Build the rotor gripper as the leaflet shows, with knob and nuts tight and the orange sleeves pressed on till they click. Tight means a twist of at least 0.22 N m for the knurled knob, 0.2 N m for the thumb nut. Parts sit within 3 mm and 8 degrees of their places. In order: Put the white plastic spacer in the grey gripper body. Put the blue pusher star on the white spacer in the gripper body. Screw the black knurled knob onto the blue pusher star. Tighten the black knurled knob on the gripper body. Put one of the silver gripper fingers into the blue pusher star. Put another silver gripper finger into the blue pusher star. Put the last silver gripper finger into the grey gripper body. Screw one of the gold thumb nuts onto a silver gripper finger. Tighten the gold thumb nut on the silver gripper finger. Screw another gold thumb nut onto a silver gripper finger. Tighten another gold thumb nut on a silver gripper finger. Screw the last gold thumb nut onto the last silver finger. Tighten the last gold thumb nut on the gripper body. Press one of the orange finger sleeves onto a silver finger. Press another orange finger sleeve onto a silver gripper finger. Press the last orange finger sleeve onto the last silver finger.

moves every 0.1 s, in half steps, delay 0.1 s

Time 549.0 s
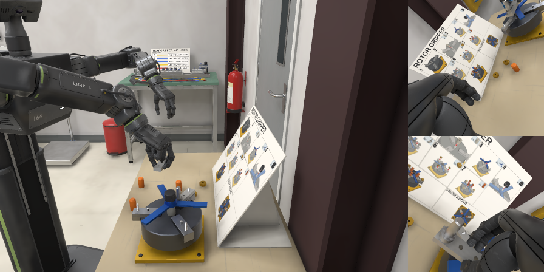C522 R470589417499600500599501486017t513522604i520552606m506552605r492536547l482535543e391519376 L460582511500600500423500564055t513495604i520427606m506427605r492466556l482467550e412537596

R552492392500454497500
R549496395500454497500
R546506400499454499500
R541518413499454499500
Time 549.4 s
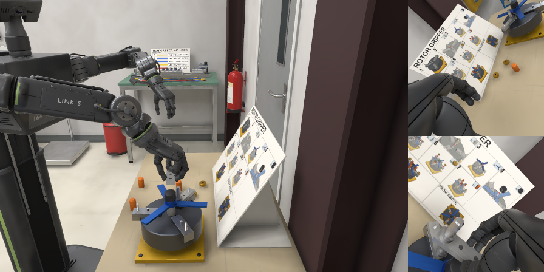C522 R480588398499600500599501514017t513522604i520552606m506552605r492536547l482535543e388525372 L460582511500600500423500564055t513495604i520427606m506427605r492466556l482467550e412537596

R533536430500454497500
R524550447500456497500
R512558466500464497500
R503554486499472499500
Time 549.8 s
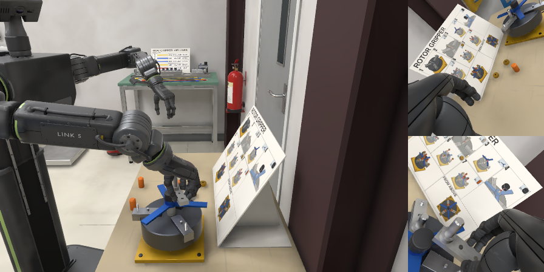C522 R486592386499600501592501538017t513522604i520552606m506552605r492536547l482535543e393539373 L460582511500600500423500564055t513495604i520427606m506427605r492466556l482467550e412537596

R499536496499484499500
R497516500499492499500
hold
hold
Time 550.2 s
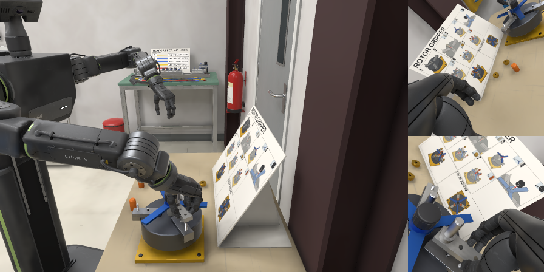C522 R487601382500600500585500552017t513522604i520552606m506552605r492536547l482535543e396545376 L460582511500600500423500564055t513495604i520427606m506427605r492466556l482467550e412537596

Rt503522493
hold
hold
R497496503
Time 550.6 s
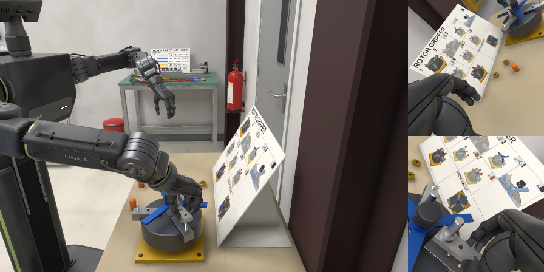C522 R487601382500600500585500553017t513522604i520552606m506552605r492536547l482535543e396546376 L460582511500600500423500564055t513495604i520427606m506427605r492466556l482467550e412537596

hold
hold
hold
R499498501
R499500499504500501500
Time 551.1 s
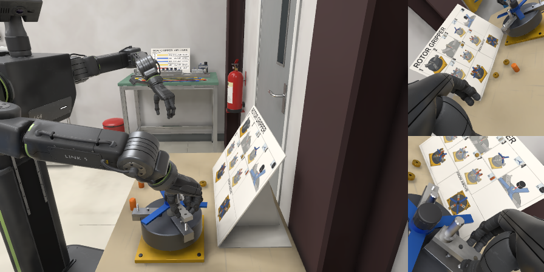C522 R487601383500600500585500553017t513523604i520552606m506552605r492536547l482535543e396545376 L460582511500600500423500564055t513495604i520427606m506427605r492466556l482467550e412537596

R499504499510502504500
R497506497511502506500
R497508497511502506500
R497510500
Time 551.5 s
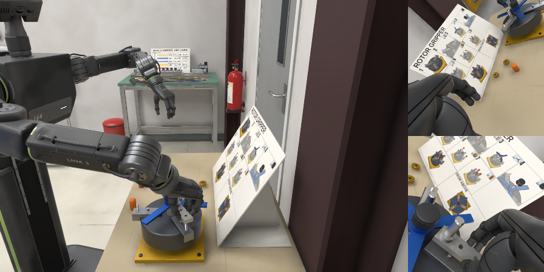C522 R488602382498600504585499552017t513523604i520552606m506552605r492536547l482535543e397547378 L460582511500600500423500564055t513495604i520427606m506427605r492466556l482467550e412537596

R496510501
R497508500
R497506500
R497506500
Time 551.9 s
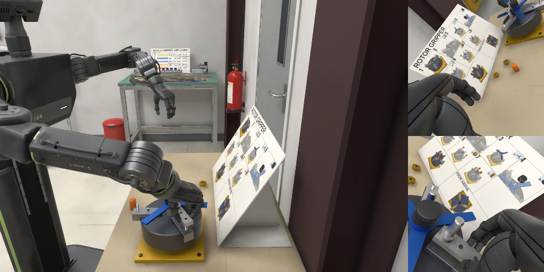C522 R488604382496600507586499552017t513523604i520552606m506552605r492536547l482535543e399549379 L460582511500600500423500564055t513495604i520427606m506427605r492466556l482467550e412537596

R496504501
R496506501
R497506500
R497508500
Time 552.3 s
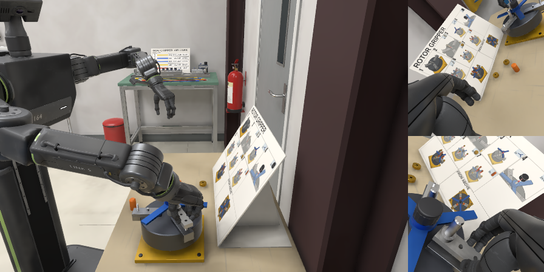C522 R488605382496600507586499552017t514522604i520552606m506552605r492536547l482535543e399549380 L460582511500600500423500564055t513495604i520427606m506427605r492466556l482467550e412537596

R496510501
R497510503
R497510503
R497512500
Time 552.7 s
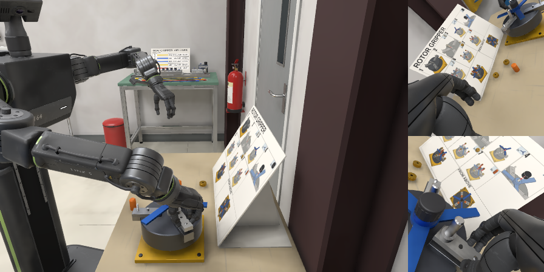C522 R488607382496600507586499552017t514522604i520552606m506551605r492536547l482535543e399551380 L460582511500600500423500564055t513495604i520427606m506427605r492466556l482467550e412537596

R496512501
hold
hold
R497500500
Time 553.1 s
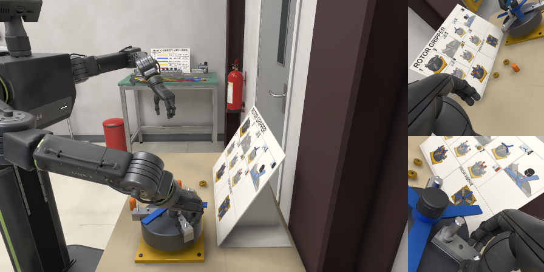C522 R488609382496600507586499552017t513522604i520552606m506552605r492536547l482535543e399552381 L460582511500600500423500564055t513495604i520427606m506427605r492466556l482467550e412537596

hold
hold
R499502501t501516495i499492497m499493497
R499504501t500506499i500497499m500498499
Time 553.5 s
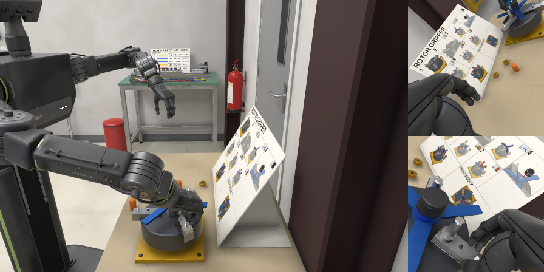C522 R488609382496600507586499552017t513522604i520552606m506552605r492536547l482535543e399552381 L459582511500600500423500564055t513495604i520427606m506427605r492466556l482467550e412537596

Rt500499500i500501500m500501500
Rt500499500i500502500m500502500
R497500500t500499500i500502500m500502500
R497490500t500499500i500503500m500503500
